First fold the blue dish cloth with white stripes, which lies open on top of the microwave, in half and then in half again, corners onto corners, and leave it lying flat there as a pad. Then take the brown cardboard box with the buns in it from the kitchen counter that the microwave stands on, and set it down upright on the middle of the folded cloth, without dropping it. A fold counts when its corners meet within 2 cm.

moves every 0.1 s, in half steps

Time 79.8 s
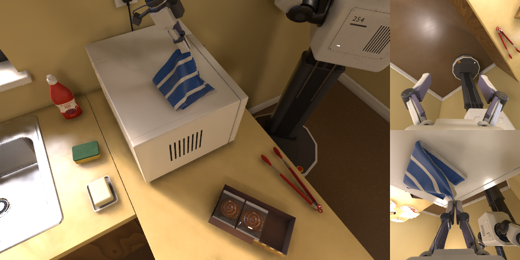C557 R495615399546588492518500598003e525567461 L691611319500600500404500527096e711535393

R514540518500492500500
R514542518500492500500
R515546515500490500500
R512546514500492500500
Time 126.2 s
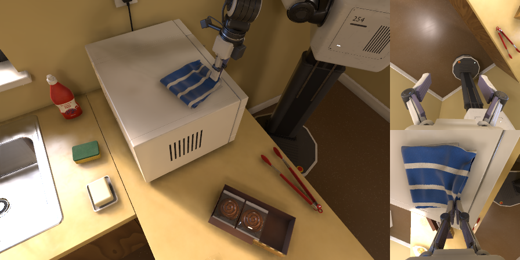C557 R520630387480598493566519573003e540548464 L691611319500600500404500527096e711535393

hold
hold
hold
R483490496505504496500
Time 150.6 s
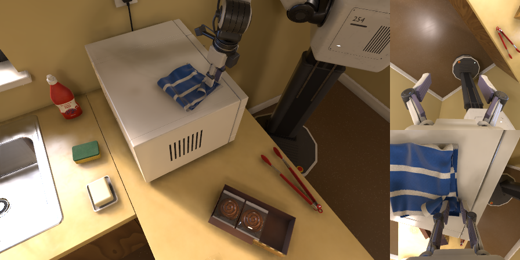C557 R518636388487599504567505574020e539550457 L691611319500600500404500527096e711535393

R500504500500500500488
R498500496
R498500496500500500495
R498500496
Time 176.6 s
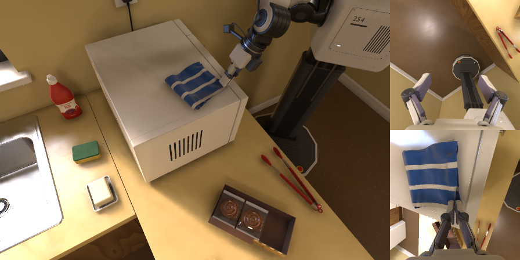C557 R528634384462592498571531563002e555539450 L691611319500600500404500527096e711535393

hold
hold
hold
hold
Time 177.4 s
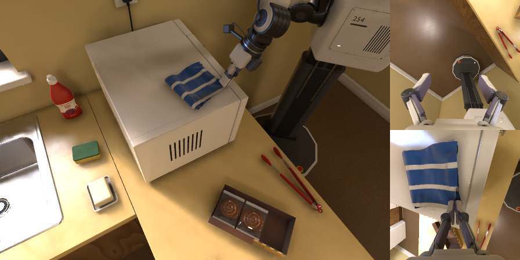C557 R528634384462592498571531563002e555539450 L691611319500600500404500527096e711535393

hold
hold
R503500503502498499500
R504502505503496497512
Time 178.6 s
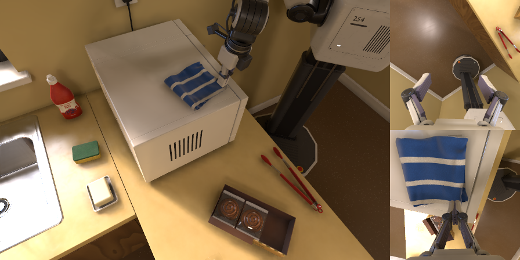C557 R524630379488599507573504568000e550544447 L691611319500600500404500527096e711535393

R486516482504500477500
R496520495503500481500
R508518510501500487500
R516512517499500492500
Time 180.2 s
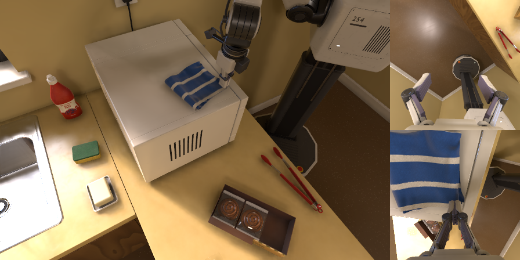C557 R527632382492599513574497568000e548546446 L690611319500600500404500527096e711535393

R525460531512500540500
R527468539509500544500
R518480529505500528500
R507492512
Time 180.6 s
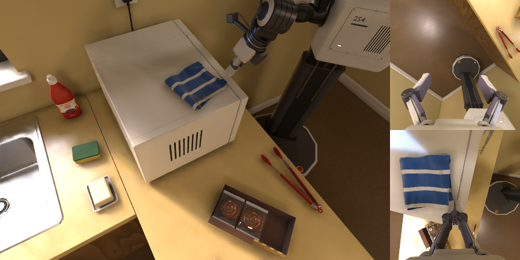C557 R531626388469593518573511568000e560537447 L691611319500600500404500527096e711535393

hold
hold
hold
R497502493487500499513
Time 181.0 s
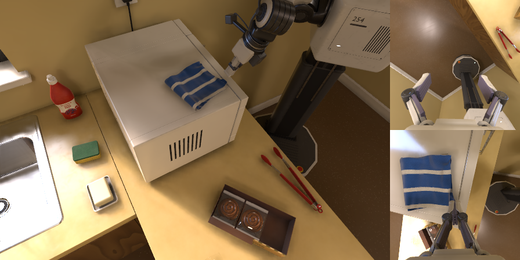C557 R530627388470594518573511568000e560537446 L691611318500600501404500527096e711535393

R491506484475498497516
R489512483478498498500
R488518486487498499500
R493520488494498500500
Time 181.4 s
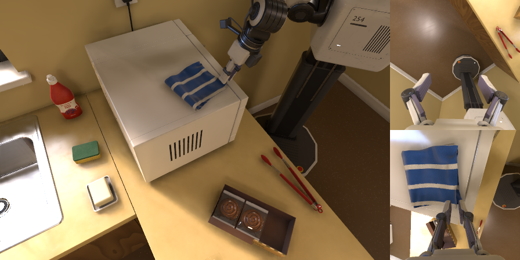C557 R528630384471596505572519567016e555539450 L691611319500600500404500527096e711535393

R499520492
R503518497
R503514501
hold
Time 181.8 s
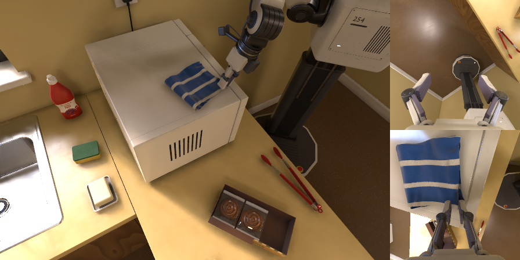C557 R527634383471595504572519567016e554541448 L691611319500600500404500527096e711535393

R502502504
hold
R503498503500500500492
hold
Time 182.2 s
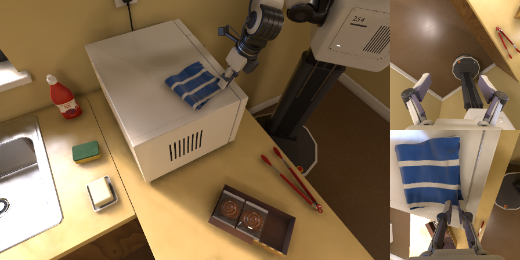C557 R527634383471596504572519567007e553541448 L691611319500600500404500527096e711535393

hold
hold
R503498503500500500494
hold
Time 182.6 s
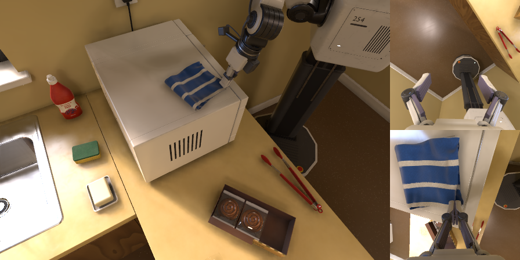C557 R528634383471596504572519567000e553541448 L691611319500600500404500527096e711535393

hold
hold
hold
hold
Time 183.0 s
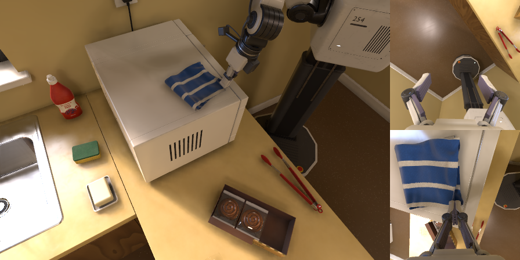C557 R528634383471596504572519567000e553541448 L691611319500600500404500527096e711535393

R502492504
R502482504
R502478504
R504478505499500503500
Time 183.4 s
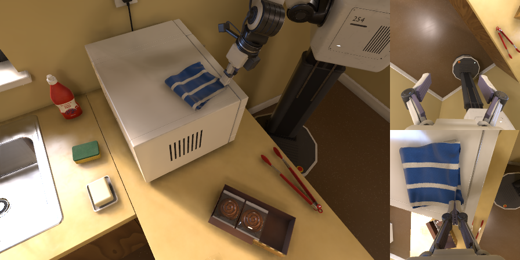C557 R527632383471596504572519567000e554540449 L691611319500600500404500527096e711535393

R507484506500500504500
R508490510501498508500
R509494511502498510500
R510496513502498510500
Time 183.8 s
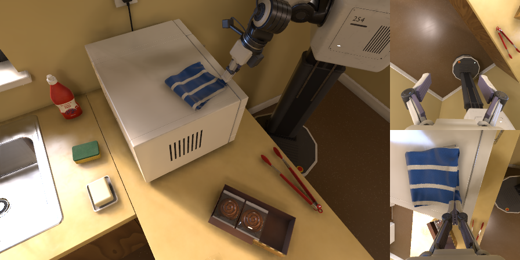C557 R528630385465594504570523568000e556538450 L691611319500600500404500527096e711535393

R509496511501498508500
hold
hold
hold
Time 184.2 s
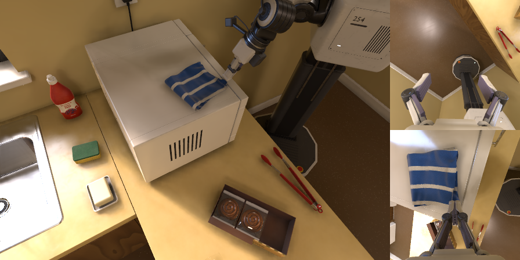C557 R529629386463593504569525568000e558537451 L691611319500600500404500527096e711535393

R498498494501502487520
R495498489502504478522
R494500485501504482500
R494504485501502493500
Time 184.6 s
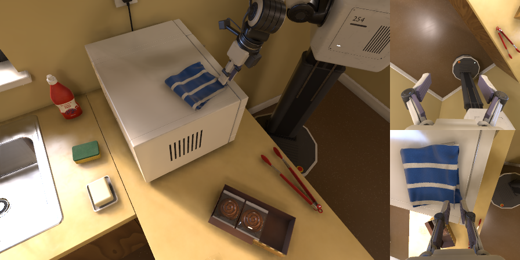C557 R528630383473596506572516567022e555539449 L691611319500600500404500527096e711535393

R497506488
R500506496
R502504499
hold
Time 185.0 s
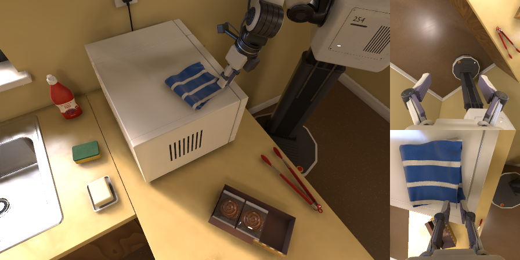C557 R527631382473596507573515567022e554540447 L691611319500600500404500527096e711535393

hold
hold
R503506503500500500497
R504512505500500500494
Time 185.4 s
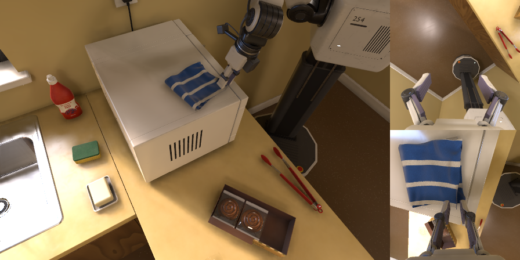C557 R527632382473596506572516567022e554541447 L691611319500600500404500527096e711535393

R504516505
R503512503
R503506503
hold
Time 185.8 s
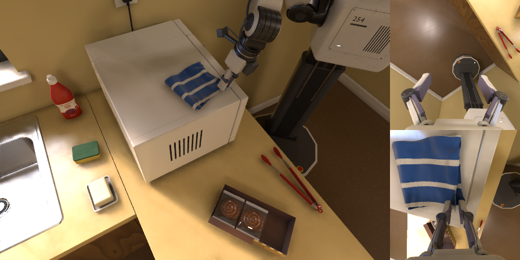C557 R527635382474596507573515567016e553541446 L691611319500600500404500527096e711535393

hold
R503498501500500500493
hold
R503498503
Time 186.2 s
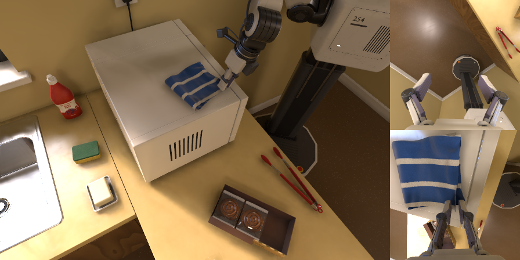C557 R527635382474596507573515567016e553542446 L691611319500600500404500527096e711535393

hold
hold
hold
hold
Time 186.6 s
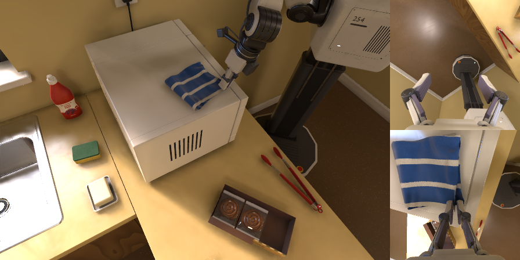C557 R528635382474596507573515567008e553541446 L691611319500600500404500527096e711535393

hold
R501498502498500501492
hold
R503498503500500500500
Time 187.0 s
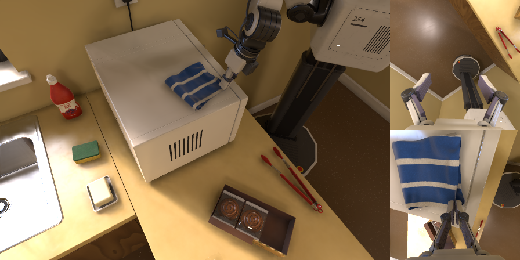C557 R527635382473596506572516567002e553542446 L691611319500600500404500527096e711535393

hold
hold
R503494501
R503490501
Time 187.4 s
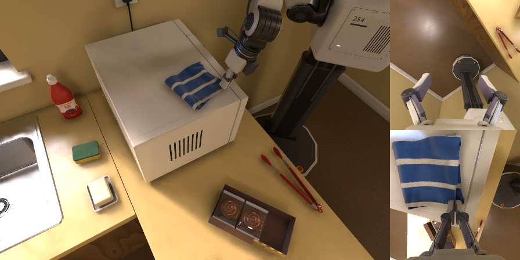C557 R527634382474596506573515567002e553541446 L691611319500600500404500527096e711535393

R502484504
R502480504
R505480507500500504500
R506484510500500506500
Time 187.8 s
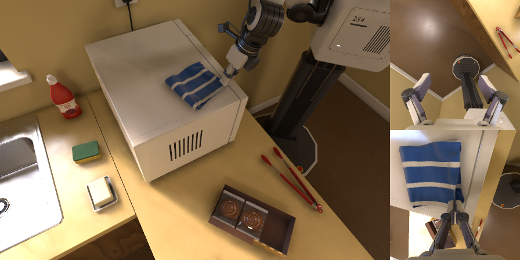C557 R528631383472596506572517567002e555540448 L691611319500600500404500527096e711535393

R510490513501498508500
R510494513501498508500
R512498513500498511500
R512498513500498511500
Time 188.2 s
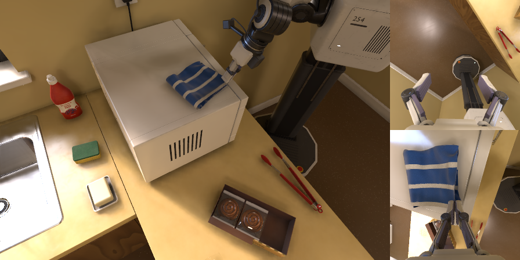C557 R529630385466594506570521568002e557538449 L691611319500600500404500527096e711535393

hold
hold
hold
R501498502
